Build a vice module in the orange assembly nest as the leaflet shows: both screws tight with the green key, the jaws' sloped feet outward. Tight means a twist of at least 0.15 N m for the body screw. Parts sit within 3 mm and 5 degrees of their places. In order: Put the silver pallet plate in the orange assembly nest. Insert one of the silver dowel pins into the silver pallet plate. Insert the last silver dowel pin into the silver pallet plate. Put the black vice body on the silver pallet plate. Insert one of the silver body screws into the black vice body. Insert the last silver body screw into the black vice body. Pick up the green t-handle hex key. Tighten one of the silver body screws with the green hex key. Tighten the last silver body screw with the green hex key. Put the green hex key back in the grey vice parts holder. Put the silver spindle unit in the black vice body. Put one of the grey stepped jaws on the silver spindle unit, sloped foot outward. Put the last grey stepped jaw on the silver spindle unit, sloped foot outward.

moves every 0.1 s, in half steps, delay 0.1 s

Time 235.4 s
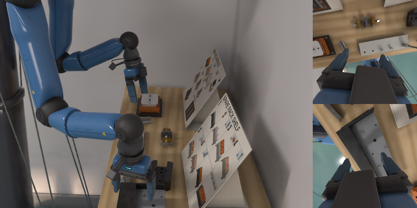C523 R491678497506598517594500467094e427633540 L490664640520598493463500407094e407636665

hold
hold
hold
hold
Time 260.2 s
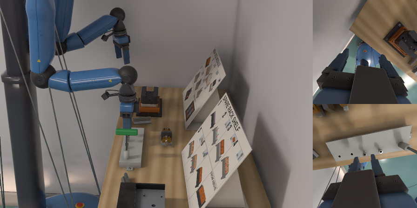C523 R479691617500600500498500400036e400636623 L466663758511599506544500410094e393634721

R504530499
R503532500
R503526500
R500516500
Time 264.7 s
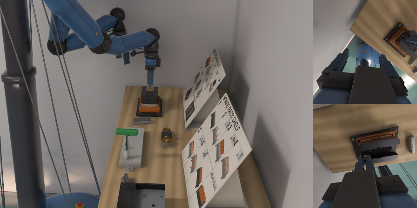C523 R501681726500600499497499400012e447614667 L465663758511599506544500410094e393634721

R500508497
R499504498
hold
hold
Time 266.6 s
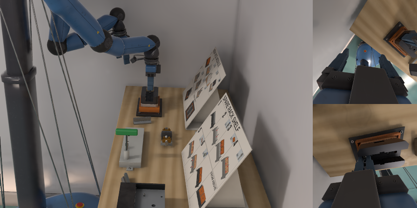C523 R501689726500600500497500400012e449613668 L465663758511599506544500410094e393634721

R500508500
R500508500
R500510500
R500508500
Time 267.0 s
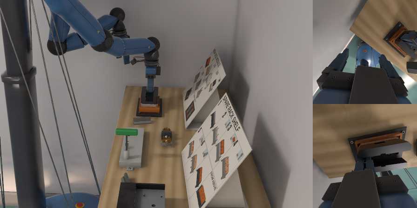C523 R501691726500600500497500400012e449612668 L465663758511599506544500410094e393634721

R500504500
R500502500
hold
hold
R500502500500500500515
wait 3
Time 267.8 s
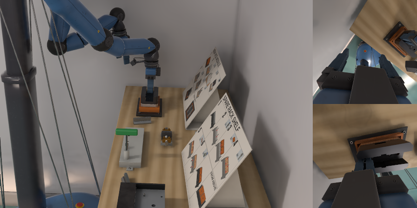C523 R501692725500600500497500400012e449612668 L465663758511599506544500410094e393634721

hold
hold
hold
hold
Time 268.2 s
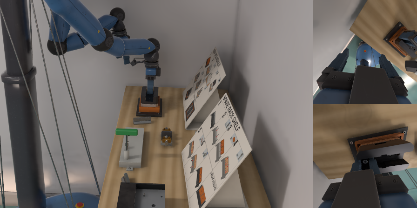C523 R501692726500600500497500400027e449612668 L465663758511599506544500410094e393634721

R499482498
R500464497
R499452491
R496450476500500500509
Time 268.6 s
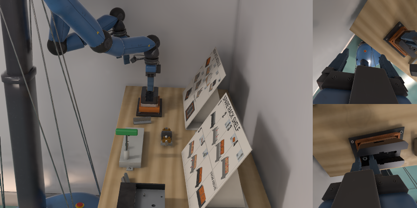C523 R501687725500600500497500400027e448613667 L465663758511599506544500410094e393634721

R490460444
R485476413
R481492396
R481502389
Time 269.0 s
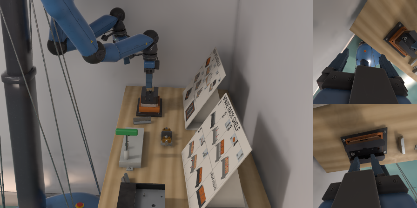C523 R499679711500600501497501400036e443622657 L465663758511599506544500410094e393634721

R481508389
R481510389
R481510389
R481510389498500501500
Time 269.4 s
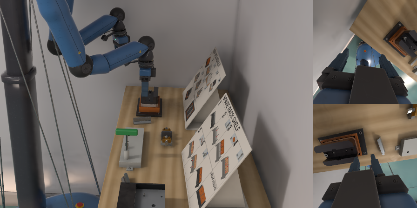C523 R495680687500600501497501400036e432631641 L465663758511599506544500410094e393634721

R481510389
R481510389
R481510389
R481508389
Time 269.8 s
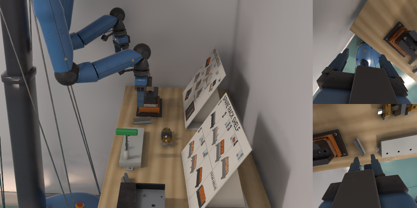C523 R490682663500600501498501400036e421635629 L465663758511599506544500410094e393634721

R479508390
R479510390
R481510389
R482508391
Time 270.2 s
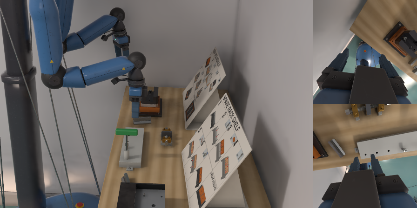C523 R486684639499600501498501400036e410637623 L465663758511599506544500410094e393634721

R482508391497498500500
R482512391
R483514399
R486516414
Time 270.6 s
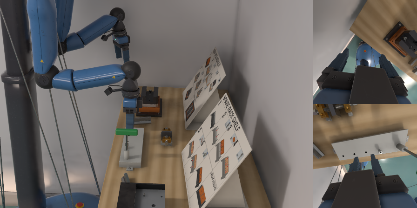C523 R481686613500600501498501400036e403637623 L465663758511599506544500410094e393634721

R492518440
R494518463
R497514482
hold
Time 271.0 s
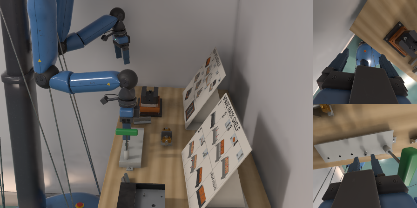C523 R480690604500600501498501400036e403637623 L465663758511599506544500410094e393634721

R500502500
hold
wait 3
R500500500
hold
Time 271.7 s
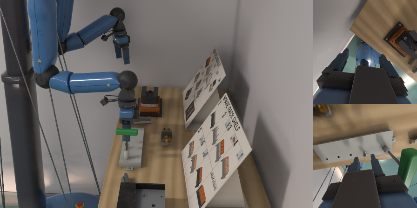C523 R480690604500600500498500400036e403637623 L465663758511599506544500410094e393634721

hold
R500510500
R500522500
R500530500
R500532500
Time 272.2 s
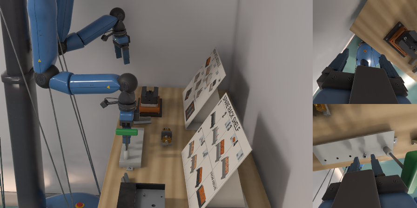C523 R480695604499600500498500400036e403637623 L465663758511599506544500410094e393634721

R500526500
R500518500
R500510500
R500504500
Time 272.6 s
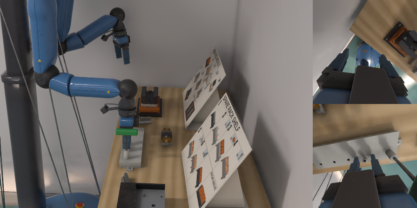C523 R480699604499600500498500400036e403637623 L465663758511599506544500410094e393634721

hold
hold
R500500500499500498464
hold
hold
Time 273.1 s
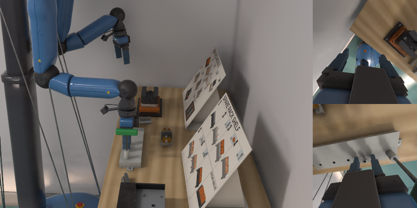C523 R480699604500600500498500400036e402637623 L465663758511599506544500410094e393634721

hold
hold
hold
hold
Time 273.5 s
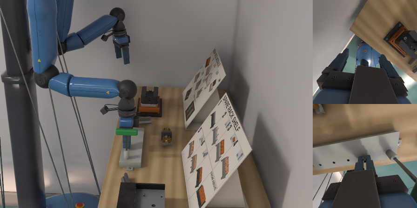C523 R480699604500600500498500400012e402637623 L465663758511599506544500410094e393634721

hold
R500488500
R500478500
R500468500
R500462503
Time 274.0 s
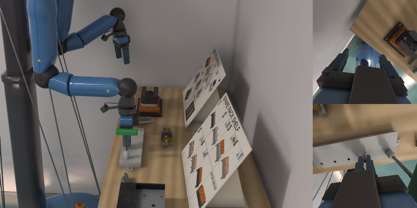C523 R480697604500600500498500400012e402637624 L465663758511599506544500410094e393634721

R503462515
R507464534
R514468561
R519470587
